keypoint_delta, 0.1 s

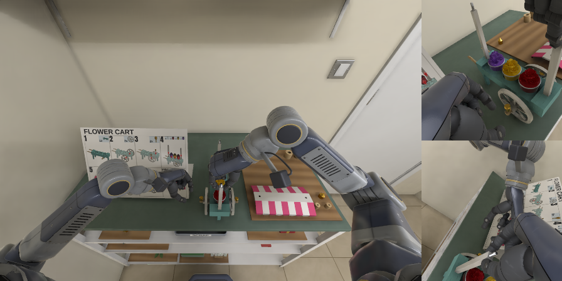R 31 379 229, -2 100 -1, -100 -2 4, 0, tips 15 38 124, 16 58 125, 7 45 63, -10 43 56, -22 42 50. L -81 471 257, 36 91 -18, -43 0 -90, 14, tips 15 -26 124, 15 -68 126, 7 -44 74, -10 -40 66, -22 -40 59. Base. Head 0 41. Camera 608, 0 66 75, 100 0 0

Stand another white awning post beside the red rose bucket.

R500501500t502511497i502490497r500500500l500500500 L500500500498500496502500504t500500500i500500500m499500500r500500500l500500500 B500500500
